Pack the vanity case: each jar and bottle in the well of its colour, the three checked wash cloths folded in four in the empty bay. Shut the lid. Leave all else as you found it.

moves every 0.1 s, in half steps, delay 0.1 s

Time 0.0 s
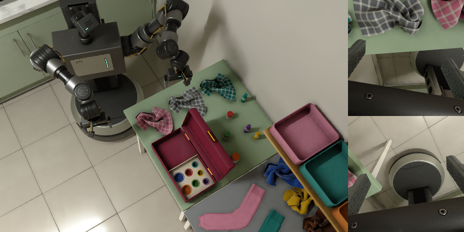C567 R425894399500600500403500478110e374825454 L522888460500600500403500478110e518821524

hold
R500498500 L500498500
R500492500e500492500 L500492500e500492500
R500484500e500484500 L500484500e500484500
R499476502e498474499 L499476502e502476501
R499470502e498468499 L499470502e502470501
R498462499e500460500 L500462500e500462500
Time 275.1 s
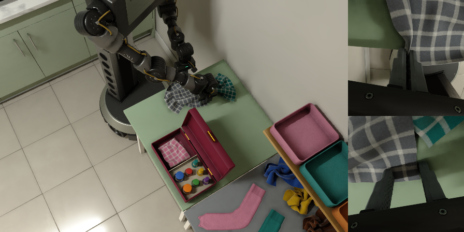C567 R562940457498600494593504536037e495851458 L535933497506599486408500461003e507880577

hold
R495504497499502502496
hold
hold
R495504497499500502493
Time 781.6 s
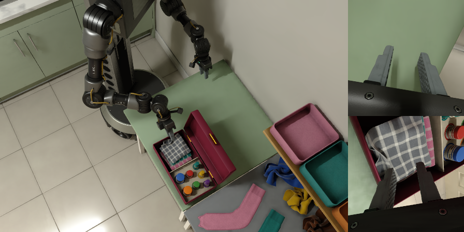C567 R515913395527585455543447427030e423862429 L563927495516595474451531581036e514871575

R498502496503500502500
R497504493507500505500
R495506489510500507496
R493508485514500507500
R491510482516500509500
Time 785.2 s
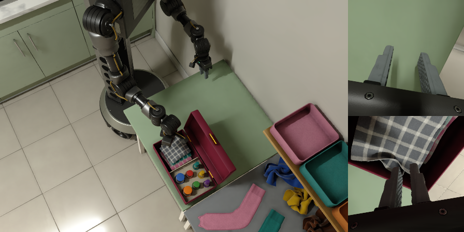C567 R512919389497600494466493406009e456868445 L563927495516595474451531581036e514871575

R500504507503536499500
R500504507503536499500
R500504507503534499500
R501504506504534498503
R501504506504534498503
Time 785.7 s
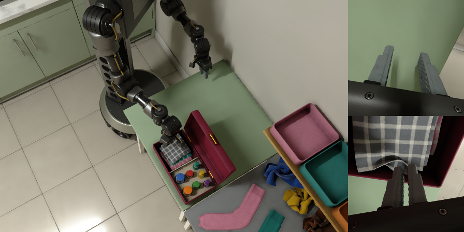C567 R512920391496600498439496421008e457868445 L563927495516595474451531581036e514871575

R499504504506534499503
R500504507503534499496
R501504506503528499500
R501504506503522499500
R501502503501516498500
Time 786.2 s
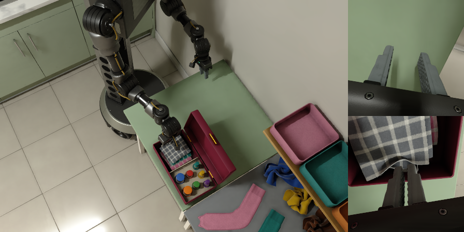C567 R512921392498600502420499440006e459868446 L563927495516595474451531581036e514871575

R499502502500510500500
hold
R500500500
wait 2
R499500502
R498502503
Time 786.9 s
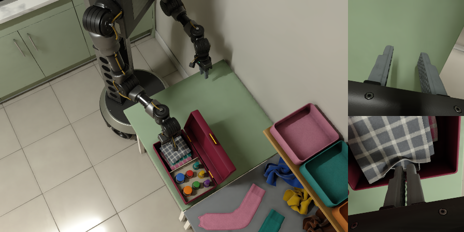C567 R512922392498600503414500449005e459868446 L563927495516595474451531581036e514871575

R498504506
R497506508
R496508509500502500500
R496512509
R496514509
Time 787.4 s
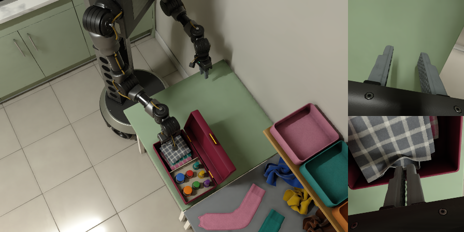C567 R511923394498600503414500449005e458868448 L563927495516595474451531581036e514871575

R497514508
R499516504
R498518503
R499518502
R499518502
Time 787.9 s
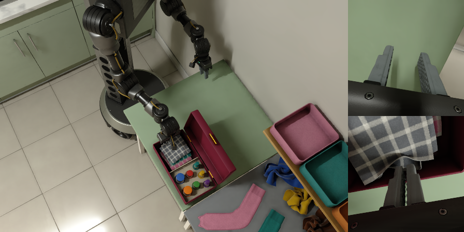C567 R511927396498600503414500450005e458869449 L563927495516595474451531581036e514871575

R500518500
R500516500
R500512500
R499512502
R500512500
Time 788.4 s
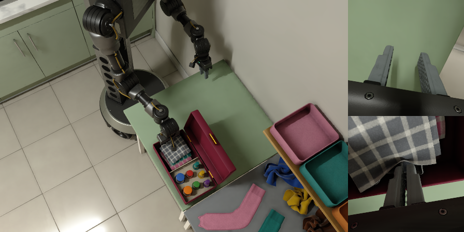C567 R510931396498600503414500450005e459869450 L563927495516595474451531581036e514871575

R500512500
R500512500
R500510500500500500497
R500508500
R500506500
